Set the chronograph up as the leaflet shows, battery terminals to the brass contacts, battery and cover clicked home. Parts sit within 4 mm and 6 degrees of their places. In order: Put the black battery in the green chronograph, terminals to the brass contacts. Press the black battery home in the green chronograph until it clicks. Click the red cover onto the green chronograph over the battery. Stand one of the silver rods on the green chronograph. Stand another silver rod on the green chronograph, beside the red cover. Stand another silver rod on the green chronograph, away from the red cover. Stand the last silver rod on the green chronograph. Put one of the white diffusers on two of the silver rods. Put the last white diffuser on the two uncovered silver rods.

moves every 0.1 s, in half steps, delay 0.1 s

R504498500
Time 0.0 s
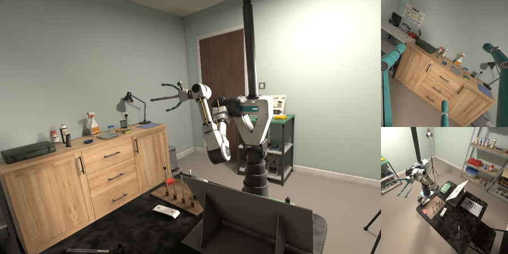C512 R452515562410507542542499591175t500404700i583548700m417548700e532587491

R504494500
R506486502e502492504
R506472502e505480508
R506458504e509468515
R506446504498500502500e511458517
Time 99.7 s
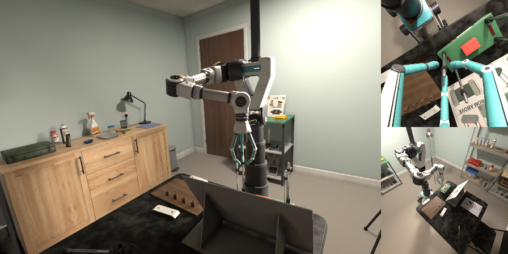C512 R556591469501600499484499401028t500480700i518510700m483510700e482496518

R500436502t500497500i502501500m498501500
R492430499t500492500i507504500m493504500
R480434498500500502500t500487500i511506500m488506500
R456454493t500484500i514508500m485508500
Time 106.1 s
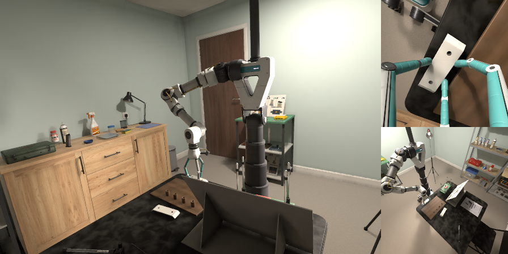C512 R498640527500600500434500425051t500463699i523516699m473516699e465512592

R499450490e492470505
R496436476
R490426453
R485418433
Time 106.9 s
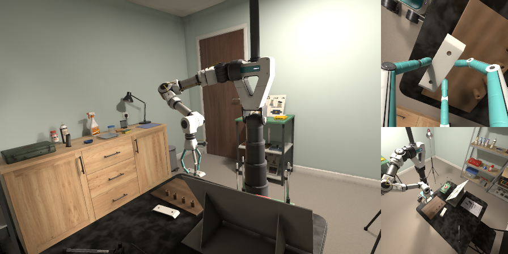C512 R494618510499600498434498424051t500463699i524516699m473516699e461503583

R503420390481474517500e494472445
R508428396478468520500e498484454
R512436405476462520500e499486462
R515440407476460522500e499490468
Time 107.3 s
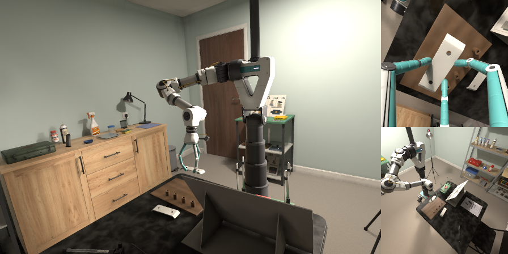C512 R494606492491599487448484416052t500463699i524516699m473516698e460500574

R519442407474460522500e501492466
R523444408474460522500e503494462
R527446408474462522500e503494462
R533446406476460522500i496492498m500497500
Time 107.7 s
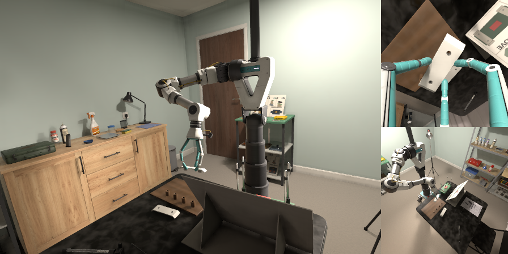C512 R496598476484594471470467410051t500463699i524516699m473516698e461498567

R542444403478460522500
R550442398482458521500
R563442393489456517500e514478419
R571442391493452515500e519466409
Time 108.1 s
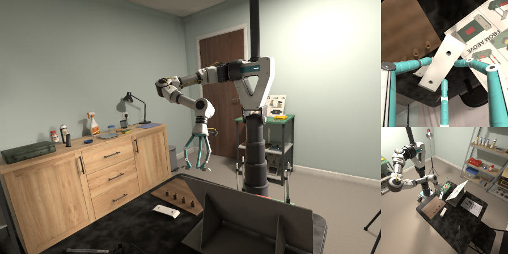C512 R502589459481589458495456410052t500463699i524515699m473516699e462497557

R585444394497450514500e526462402
R594448403499450514500e532460400
R605452412501452512500e536460403
R613456421501452512500e542460403
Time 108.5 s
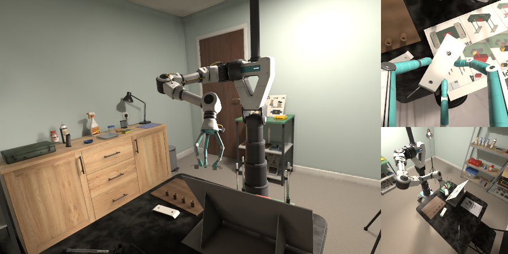C512 R516581443487587453522456413052t500463699i524515699m473516699e467491540

R620462431507452511500
R623466442511452509500
R624474452519454508500
R621478461525458508500
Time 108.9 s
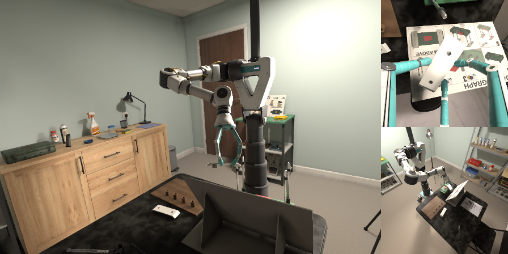C512 R535576432494589455546463419052t500463699i524515699m473516699e476484524

R619482469530460506500i496492499m500496500
R616488477532460507500e592450405
R616492483532460507500
R615496489532460507500
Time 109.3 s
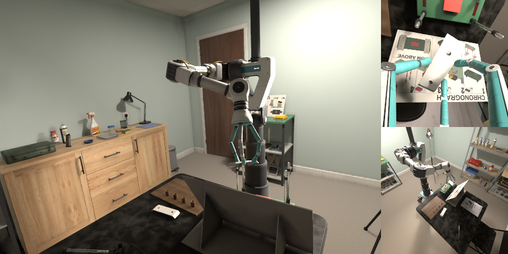C512 R553574428499595470564477427052t500463699i523515699m472515699e489476508

R617496497532462507500
R616498503532462507500
R618502509532466507500
R619504513532468507500
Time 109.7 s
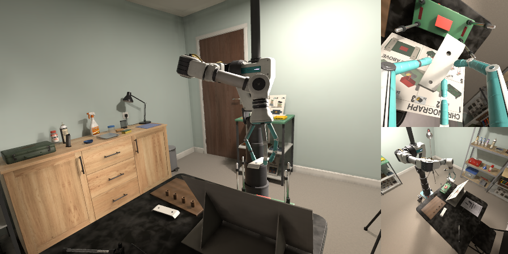C512 R571574429500599486579491439052t500463699i523515699m472515699e505475496

R613506515526476506500
R603506516520482506500e596510455
R587508517
R571510516506494502500
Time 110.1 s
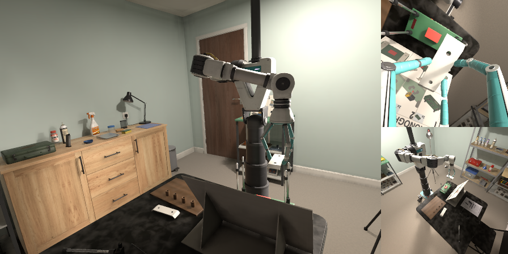C512 R587576432498600499585501448052t500463699i523515699m472515699e521476489

R553512512
R537510509
R524504506
hold
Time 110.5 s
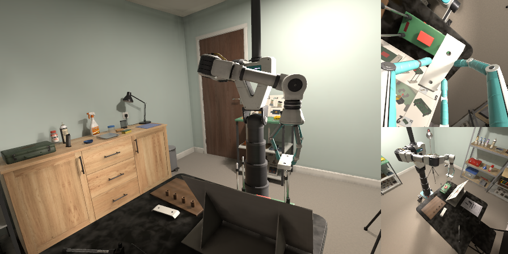C512 R594578434498600500586502449052t500463699i523515699m472515699e526478486

hold
R502498502
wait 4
R500500502
hold
hold
R500500502
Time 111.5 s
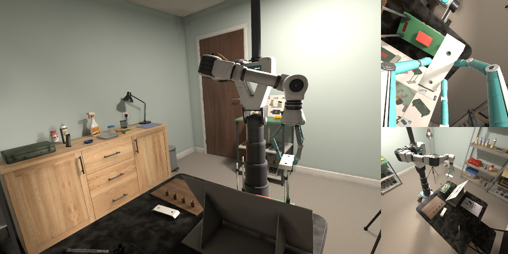C512 R595578434498600500586502449052t500463699i523515699m472515699e526478486

R502504502498498500500
R502506502
R502510500
R500512500
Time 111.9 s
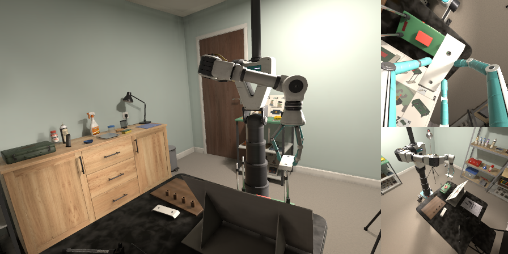C512 R595579434498600499586501449052t500463699i523515699m472515699e526479486

R500512500
R502512500
R502512502
R504514502
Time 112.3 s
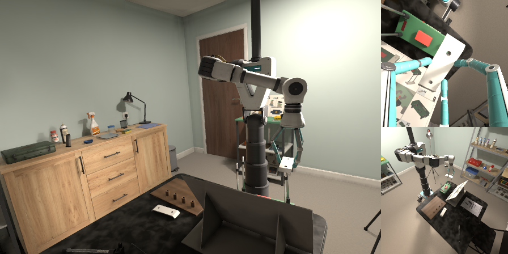C512 R595581434498600499586501449052t500463699i523515699m472515699e526480486

R502514500
R502514500m501497499
R502512502
R502512502
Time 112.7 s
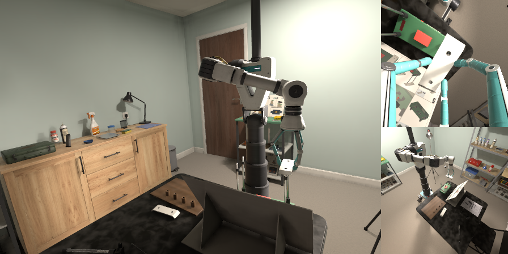C512 R595584433498600499586501449052t500463699i523515699m473515699e526482486

R502514502
R502514502
R502514502
R504510502
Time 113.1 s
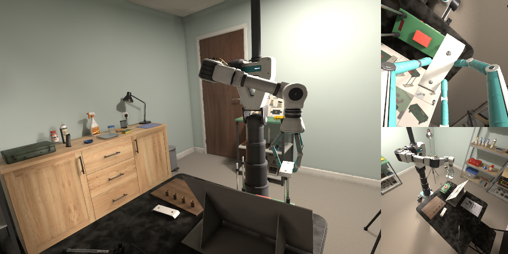C512 R595586434498600499586501449052t500463699i523515699m473515698e527483486

hold
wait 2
R500498500
hold
hold
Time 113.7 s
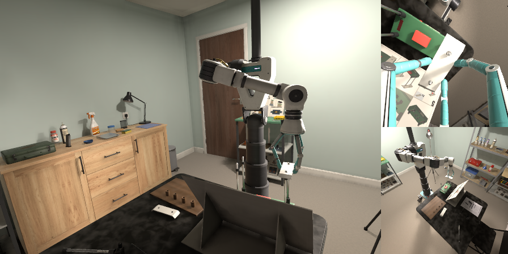C512 R595587434498600499586501449052t500463699i523515699m473515699e527484486

Rt500504500i498496500m500499500
R502496502t500501500i500500501m500500501
Rt500499500i501500500m499500500
Rt500499500i502501500m498501500
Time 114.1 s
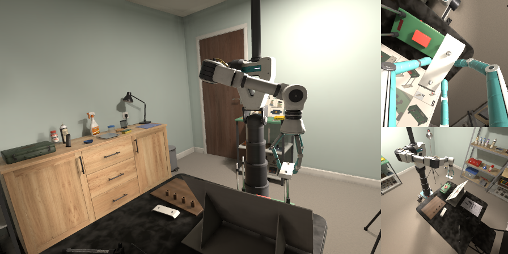C512 R595587434498600499586501449054t500461699i524516700m472516699e527484486

Rt500498499m497501499
Rt500497500i503501500
Rt500493500i510505499m492504500
R500498502t500495501i511505500m493505501
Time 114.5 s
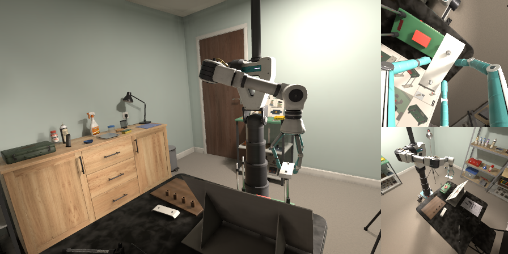C512 R595587434498600499586501449062t500457699i528518700m468517698e527484486

Rt500498500i509504500
Rt500502500
Ri502500500
R502496502
R502484502
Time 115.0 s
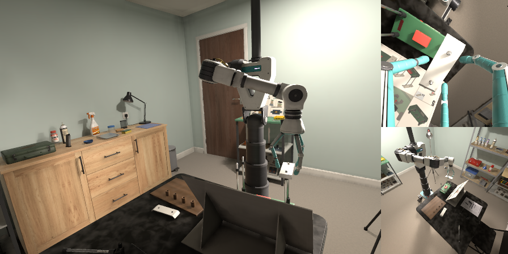C512 R595587434498600499586501449073t500456699i537522700m463521699e527484486

R502468502t500499500i501501500m498501500e496476502
R496448502
R484434501496502498500
R456430505490506497500
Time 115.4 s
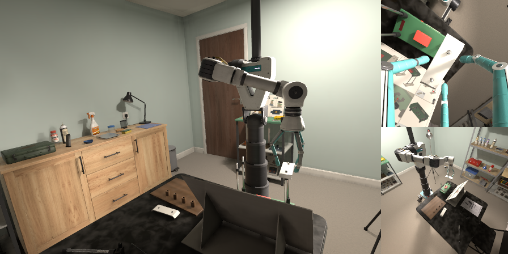C512 R594582434498600498586501449075t500456699i538522700m462522699e525479487

R425436508482510495500
R401450514475516492500
R386466519467522491500
R386482521463528489500
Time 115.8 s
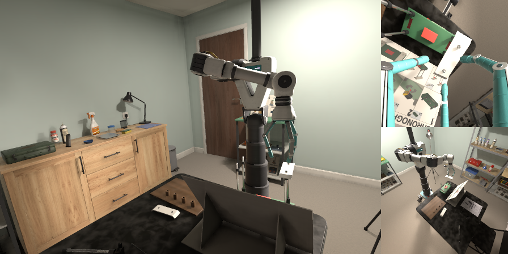C512 R583572434500599489583493445076t500456699i538522700m461522699e509473494

R390494521463532489500e377498585
R394502520463534489500e389518585
R396508518463534491500e393536590
R396516520463536491500
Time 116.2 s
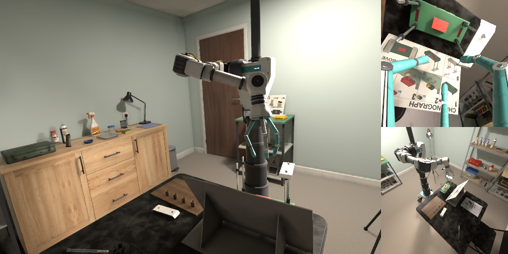C512 R565571435502595468572477434076t500456699i538522700m461522699e490474508

R392522520465538491500
R384528519471540492500e418566598
R374532518479544492500e426558600
R366540517487546491500e438552595
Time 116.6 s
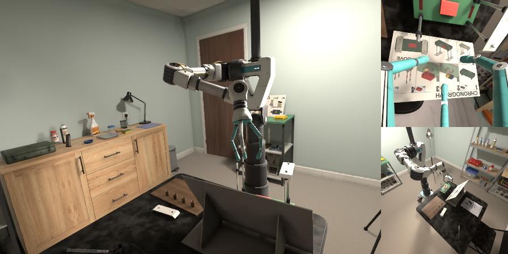C512 R547574437498587452556461427076t500456699i538522700m461522699e476484523

R362548517493548491500e447550592
R362556517495548490500e455548589
R364558519497548490500
R366562521497548490500
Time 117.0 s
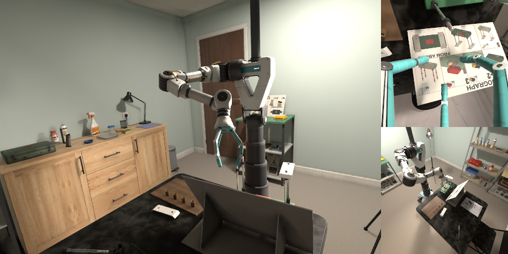C512 R525582440490586449533455417076t500456699i538522700m461522699e469492537

R370566524497548490500
R372570522501548488500e481540565
R376570518505546486500e488528545
R386564515515542485500
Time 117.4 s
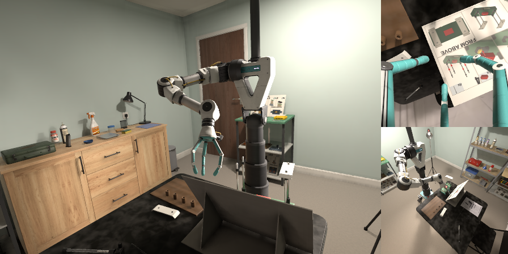C512 R503593444483586452508453412076t500456699i538522700m461522699e465499547

R397558512522540482500
R405554513528538478500
R411554513530536476500
R415556513530536476500
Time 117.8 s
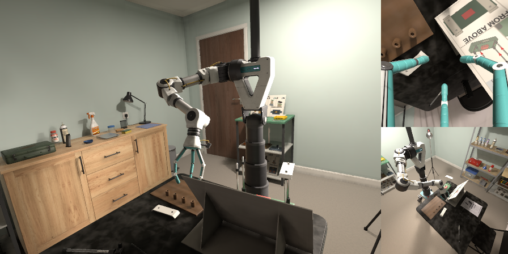C512 R486603447483593466483464408076t500456699i538522700m461522699e465499547

R415558511530536476500
R415564511532534476500
R413566511532530478500e529520442
R419566512528524480500
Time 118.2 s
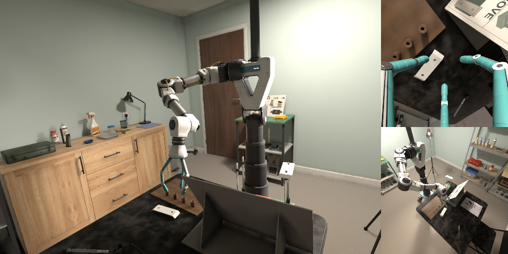C512 R473613451491599485462483409076t500456699i538522700m461522699e468501541

R425562514523518484500
R439556515515512489500
R451550514508508495500
R465540511504504498500
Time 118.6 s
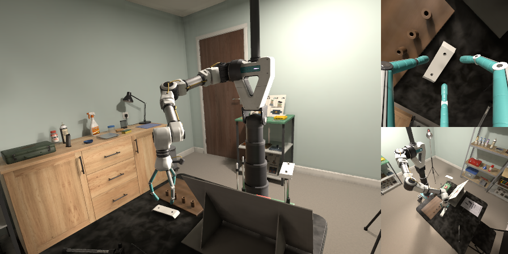C512 R461624453500600498453498412076t500456699i538522700m461522699e473506534

R475530508
R488518505
hold
hold
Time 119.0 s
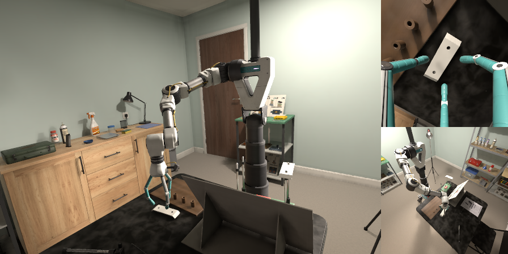C512 R457629455500600499452499413076t500456699i538522700m461522699e474509533

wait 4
R504496500
hold
hold
R504506500
R504518502
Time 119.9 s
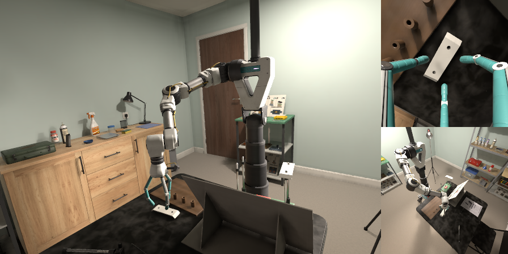C512 R457629455500600499452499413076t500456699i538522700m461522699e474509533

R506532502
R506540502502500500500
R506542500
R506536498
